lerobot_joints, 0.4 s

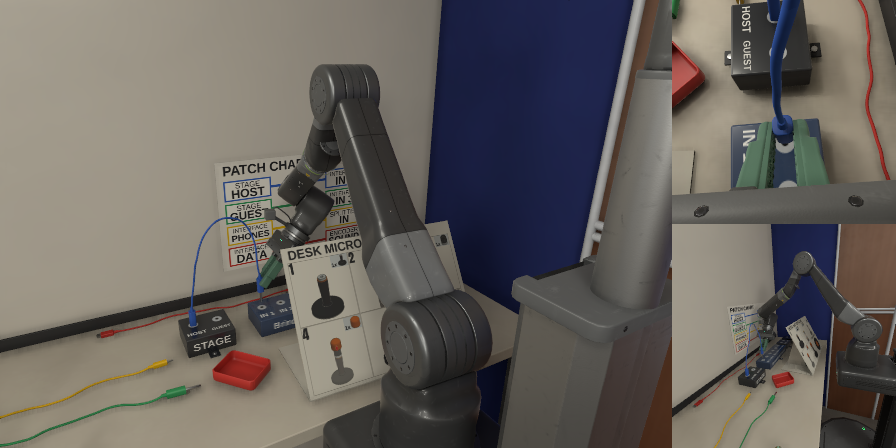R joints 3 51 73 44 66 -116, 605 65 118, 1 64 -77, 100 0 1, 14. Torso joints 539. Base. Camera -358 388 631, 83 -45 -34, -48 -88 1
{"j1.pos": 3.3, "j2.pos": 50.5, "j3.pos": 73.5, "j4.pos": 44.5, "j5.pos": 66.0, "j6.pos": -116.0, "grip.pos": 12, "t1.pos": 538.5, "forward.pos": 0.0, "left.pos": 0.0, "turn_left.pos": 0.0}

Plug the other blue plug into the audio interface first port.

{"j1.pos": 3.4, "j2.pos": 51.0, "j3.pos": 73.7, "j4.pos": 45.1, "j5.pos": 65.8, "j6.pos": -116.8, "grip.pos": 0, "t1.pos": 538.5, "forward.pos": 0.1, "left.pos": 0.2, "turn_left.pos": 0.0}
